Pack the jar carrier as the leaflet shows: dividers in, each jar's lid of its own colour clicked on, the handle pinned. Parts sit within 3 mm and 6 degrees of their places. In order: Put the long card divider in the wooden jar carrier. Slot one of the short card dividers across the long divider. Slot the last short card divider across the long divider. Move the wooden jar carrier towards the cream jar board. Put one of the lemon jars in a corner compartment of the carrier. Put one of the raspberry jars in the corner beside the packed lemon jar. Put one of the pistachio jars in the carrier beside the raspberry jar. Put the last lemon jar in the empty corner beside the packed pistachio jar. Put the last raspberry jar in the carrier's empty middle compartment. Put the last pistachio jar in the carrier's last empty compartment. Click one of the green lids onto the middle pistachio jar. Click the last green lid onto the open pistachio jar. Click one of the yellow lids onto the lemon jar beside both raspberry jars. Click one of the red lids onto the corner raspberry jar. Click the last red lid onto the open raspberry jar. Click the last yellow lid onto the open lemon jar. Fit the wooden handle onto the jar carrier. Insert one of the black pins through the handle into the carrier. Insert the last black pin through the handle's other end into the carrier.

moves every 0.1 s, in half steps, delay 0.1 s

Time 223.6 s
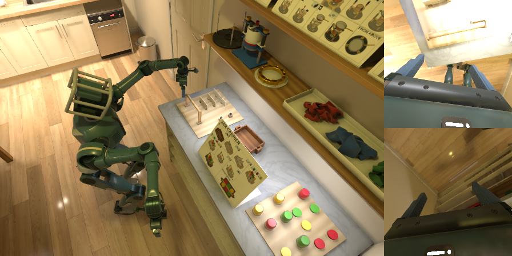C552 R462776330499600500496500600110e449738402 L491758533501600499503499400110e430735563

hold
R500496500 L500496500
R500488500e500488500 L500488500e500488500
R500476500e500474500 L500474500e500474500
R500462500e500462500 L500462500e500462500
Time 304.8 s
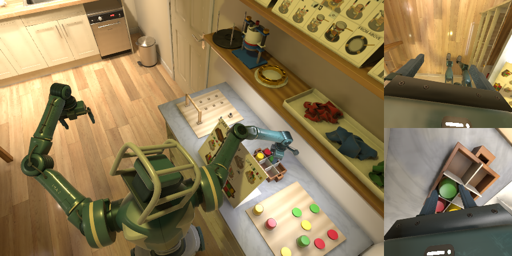C552 R628800427501600500468500405051e557720417 L368715428501600501596499528110e355693361

R500450500
R500452500
R500466500
R500484500
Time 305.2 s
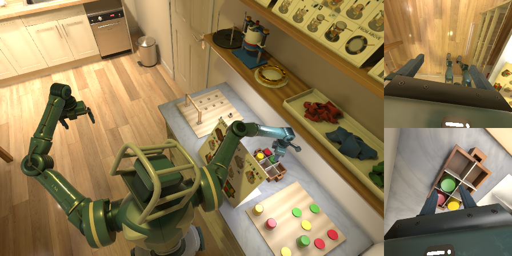C552 R628790427501600500468500405051e556715417 L368715428501600501596499528110e355693361

hold
hold
hold
R499500494502506501500
R500500483503516500500
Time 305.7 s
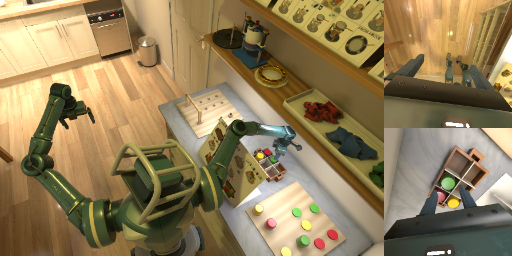C552 R628789427501600500468500405051e556715417 L368715428501600501596499528110e355693361

R499500467504528498500e496476499
R492502453504540498500e494462498
R483506438504552498500e494460498
R473508427501558498500e492456497
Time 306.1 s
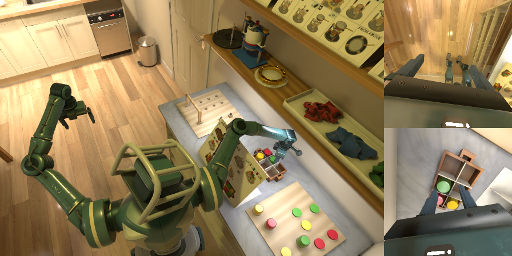C552 R627789419502600502446503416051e555708417 L368715428501600501596499528110e355693361

R463512424499558502500e492454494
R455514426498554503500e497454490
R452516434497546505500e493462493
R457512450497534505500e496468492
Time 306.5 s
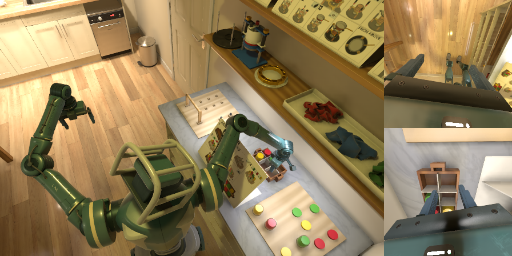C552 R619792403502600501417503444051e553699416 L368715428501600501596499529110e355693361

R469508468496522502500e495482497
R485502487e496492499
R495500497499502502500
hold
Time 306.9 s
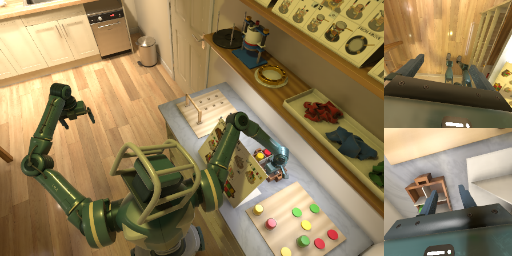C552 R613793398501600499410501455051e553696415 L368715428501600501596499529110e355693361

hold
R506500487500500500507
R511500474
R523498450
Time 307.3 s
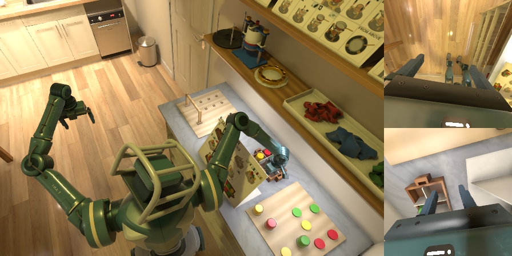C552 R614793397500600499410500455054e554696415 L368715428501600501596499528110e355693361

R532494427
R537494413
R533496413
R516496416
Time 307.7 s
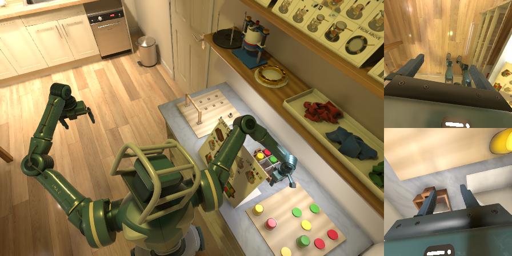C552 R620792383500600499410500456058e562697410 L368715428501600501596499528110e355693361

R492498421
R461502431
R436504442
R418506449
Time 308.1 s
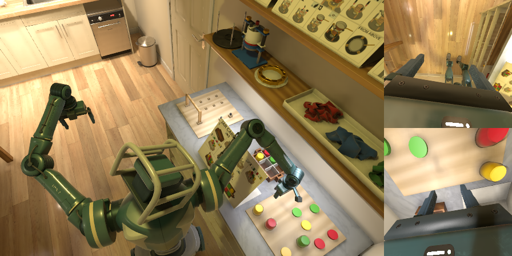C552 R617792365500600500410500456058e568695405 L368715428501600501596499528110e355693361

R409508452
R411506459
R418504466
R440502477
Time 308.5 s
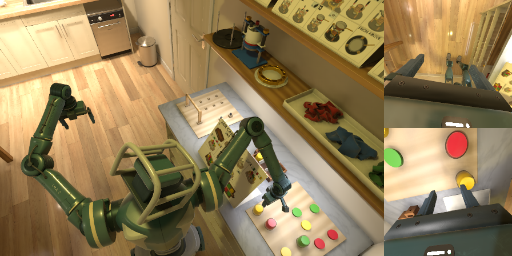C552 R598794355501600500410500456058e566691405 L368715428501600501596499528110e355693361

R462500485500500500500
R481500492
hold
hold
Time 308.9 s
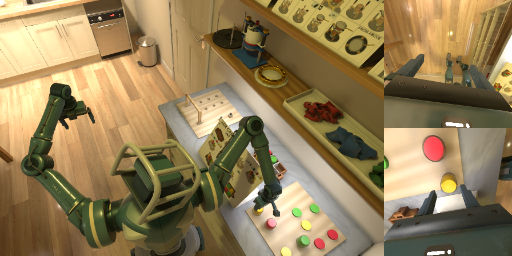C552 R591794353501600500410501456058e565690405 L368715428501600501596499528110e355693361

hold
R500506500
R499514502
R499522502
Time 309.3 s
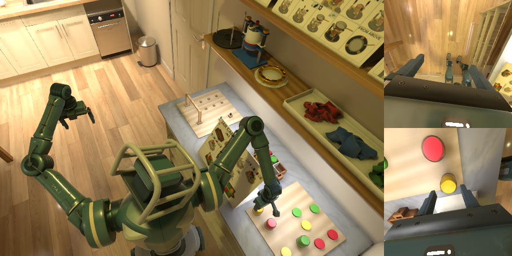C552 R591795353501600500410500456058e566691404 L368715428501600501596499528110e355693361

R500526500
R500524497
R498518499
R500508500
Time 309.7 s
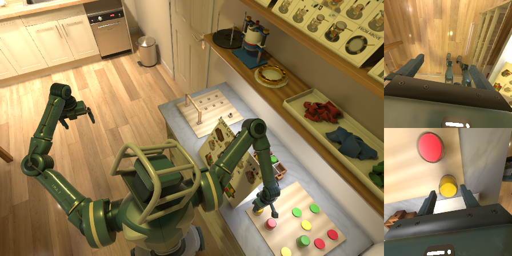C552 R591800352501600499410500456058e569693403 L368715428501600501596499528110e355693361

hold
hold
R500500500
R500500500499500502472
hold
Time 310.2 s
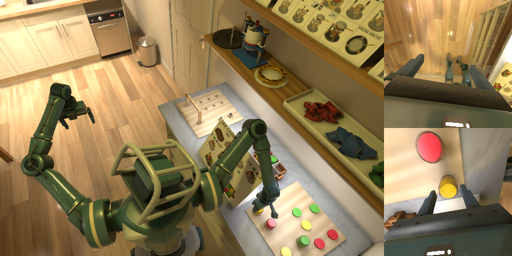C552 R591800352500600499410500456052e569693403 L368715428501600501596499528110e355693361

R500500500500500500500
hold
R500500500
R503494502500502500500
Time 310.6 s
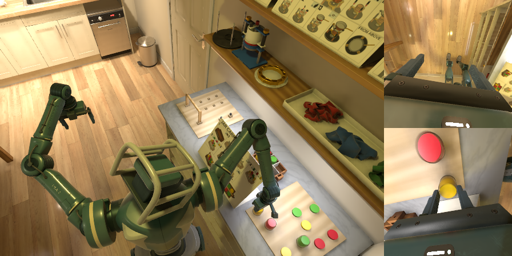C552 R591800352500600499410500456042e569693403 L368715428501600501596499528110e355693361

R510486503500504500500
R533476509500508500500
R557472513500514500500
R581474521500520500500
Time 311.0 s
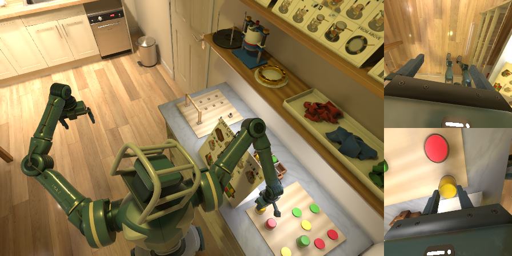C552 R598796354500600499408500461042e568693404 L368715428501600501596499528110e355693361

R594480523500526500500
R601484528500528500500
R598486531501528498500
R588484545500526497500
